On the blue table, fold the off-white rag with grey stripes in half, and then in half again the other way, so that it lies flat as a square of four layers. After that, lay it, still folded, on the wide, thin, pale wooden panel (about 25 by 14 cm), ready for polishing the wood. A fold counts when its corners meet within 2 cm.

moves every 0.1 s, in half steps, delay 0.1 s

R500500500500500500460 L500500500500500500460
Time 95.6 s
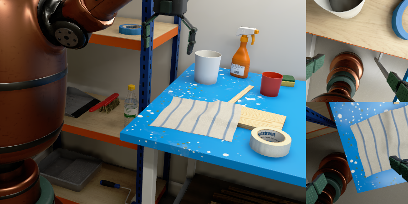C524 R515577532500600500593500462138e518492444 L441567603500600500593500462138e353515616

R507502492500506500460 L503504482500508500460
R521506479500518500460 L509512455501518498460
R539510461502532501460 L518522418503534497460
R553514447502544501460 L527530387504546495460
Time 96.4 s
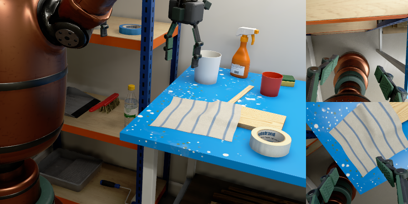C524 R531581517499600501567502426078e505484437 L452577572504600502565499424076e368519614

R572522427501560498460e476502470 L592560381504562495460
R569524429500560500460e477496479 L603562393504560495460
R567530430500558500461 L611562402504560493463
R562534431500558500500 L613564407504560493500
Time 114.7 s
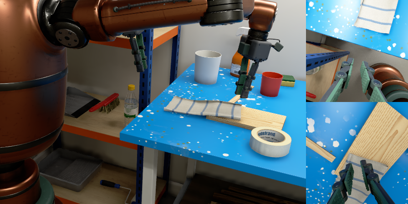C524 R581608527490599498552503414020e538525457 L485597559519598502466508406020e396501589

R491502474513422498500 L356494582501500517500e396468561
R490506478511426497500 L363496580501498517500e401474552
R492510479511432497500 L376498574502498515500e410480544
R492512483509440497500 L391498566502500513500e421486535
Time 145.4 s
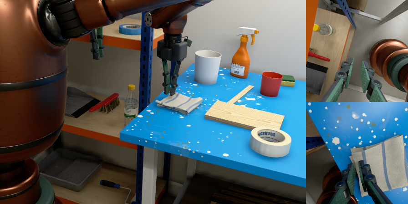C524 R518617551502600499585498447012e538513474 L450596580506600503465505406020e368495604

R453486463
R468492474
hold
hold
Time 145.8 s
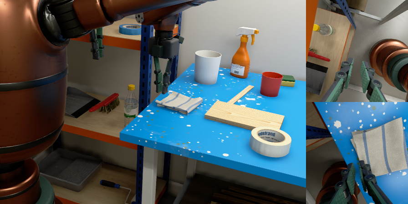C524 R512616546502600499585498447012e538513470 L450596580506600503465505406020e368495604

hold
hold
R495506496500500500538
R491514495500498500500
R490520493
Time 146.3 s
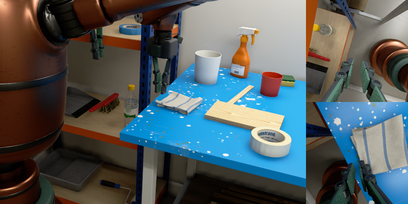C524 R511616546502600499585498447014e538513470 L450596580506600503465505406020e368495603

R493522496500496500500
R495522496
R496522499
R498516499500500500500
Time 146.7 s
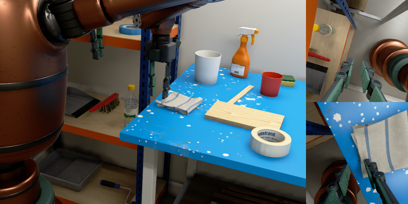C524 R510620545502600499586498449046e538514471 L450596580506600503465505406020e368495603

R500508500
hold
hold
hold
R500502500
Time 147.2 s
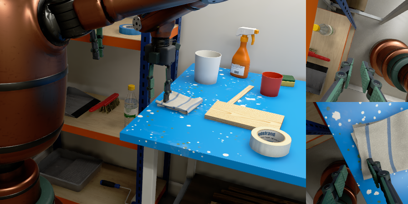C524 R510621545502600499586498449050e538514472 L450596580506600503465505406020e368495603

R500504500
R500506500
R498508499
R498508499
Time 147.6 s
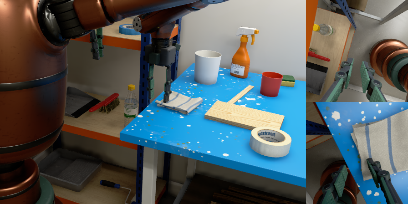C524 R510622545502600499586498449050e539515472 L450596580506600503465505406020e368495603

R498508499
hold
hold
hold
R500504500
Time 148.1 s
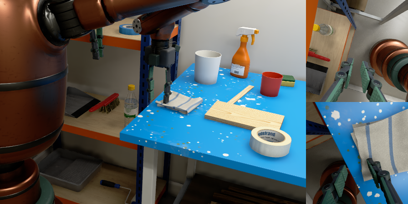C524 R510623545502600498586497449050e539515473 L450596580506600503465505406020e368495603

hold
R500506500
hold
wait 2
R498504499500500500460
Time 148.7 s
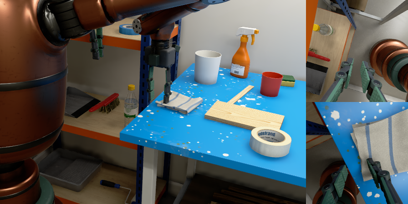C524 R510623545503600498586497449050e539515473 L450596580506600503465505406020e368495603

R498504499499500502460
R498506499501500502460
R498506499501500502460
R498506499501500502466
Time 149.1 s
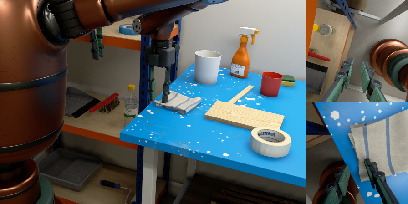C524 R510623545503600498586497448025e539515473 L450596580506600503465505406020e368495603

hold
hold
R499504498500500500500
R501504498
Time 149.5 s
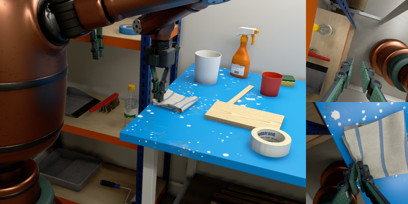C524 R510624545502600499586498449004e539515473 L450596580506600503465505406020e368495604

hold
hold
hold
hold
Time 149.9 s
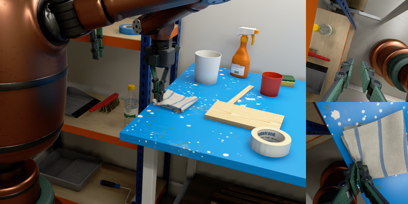C524 R510624545502600499586497449002e539515473 L450596580506600503465505406020e368495603

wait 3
R507480496
R515452490
R528428483
R536416477501500502500
R548418473502500507500
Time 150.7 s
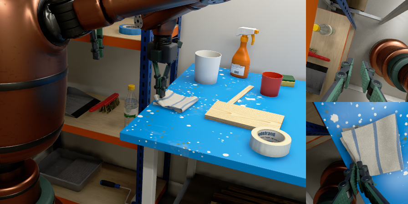C524 R513616543502600499586498449002e537514463 L450596580506600503465505406020e368495604

R557426469503500509500
R567438464505500512500
R575448460507500512500
R580460455507500512500
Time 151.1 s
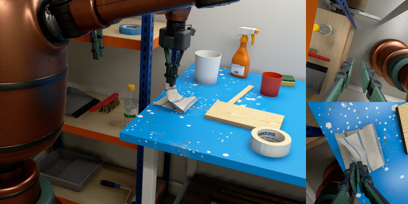C524 R525603537495600503586506449002e533517448 L450596580506600503465505406020e368495604

R582470456507500512500
R578480456505500512500e483524453
R567484464503500509500
R543490475503500505500
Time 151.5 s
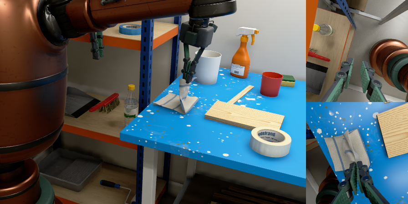C524 R538598530488599507585514449002e529521438 L450596580506600503465505406020e368494603

R520496487
hold
hold
hold
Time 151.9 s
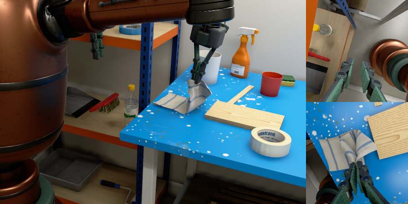C524 R541598528487599507585515449002e529522437 L450596580506600503465505406020e368495603

hold
hold
hold
hold
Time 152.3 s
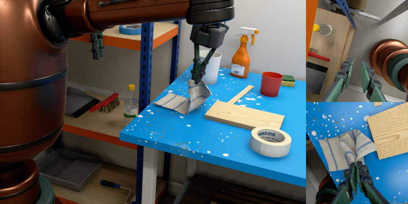C524 R541598528487599507585515449002e529522437 L450596580506600503465505406020e368494603

hold
hold
hold
hold
R524506488504500507500
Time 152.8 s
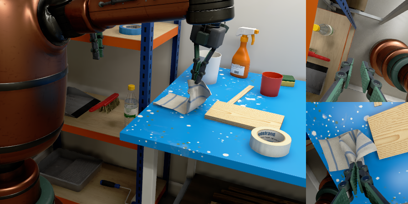C524 R541598528487599507585515449002e529522437 L450596580506600503465505406020e368494603

R549514475508500515500
R573524463513500520500
R582532458516500524500
R581542459516498524500
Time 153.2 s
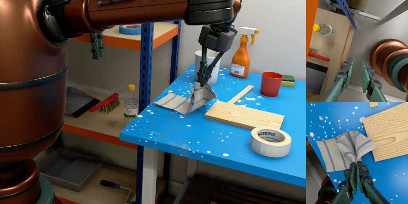C524 R551601523477596513583527451002e528522435 L450596580506600503465505406020e368494603

R574552462515498525500
R567562466515496525500
R557566469515494525500
R547560476513494520500
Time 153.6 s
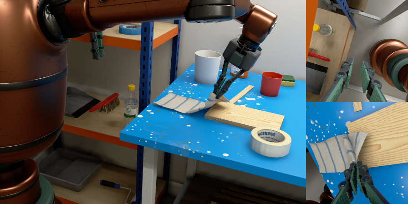C524 R561610518463591520579542455002e531521442 L450596580506600503465505406020e368494603

R535550481510494515500
R522530490506496508500
R510514495503498505500
hold
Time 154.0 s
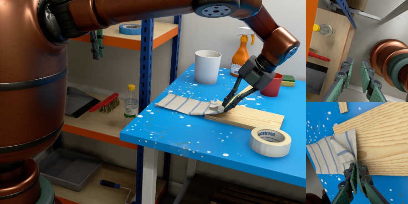C524 R567618515454586524576552460002e535518452 L450596580506600503465505406020e368494603

hold
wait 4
R498498501
hold
hold
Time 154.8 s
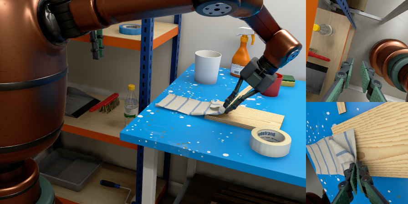C524 R567618515454585524575552460002e535518452 L450596580506600503465505406020e368495603

hold
R498498499500500500518
hold
hold
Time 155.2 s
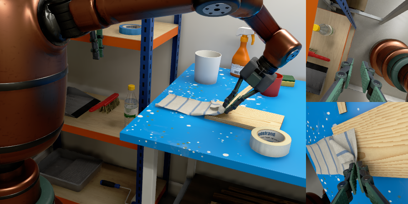C524 R567618515454585524575552460010e535518452 L450596580506600503465505406020e368495603

hold
hold
hold
R501498498499500496500
R512484495488502478500
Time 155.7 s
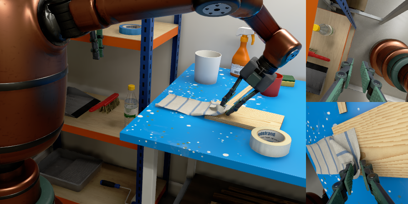C524 R567618515454585524575552460020e535518452 L450596580506600503465505406020e368495603

R523468494475506457500e474504434
R529450502468508440500
R528442510467510436500
R521454515478506454500
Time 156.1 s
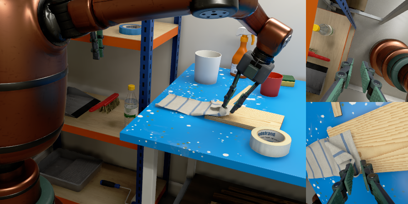C524 R570613514476596512584527452020e531519441 L450596580506600503465505406020e368495603

R511474512489504474500
hold
hold
hold
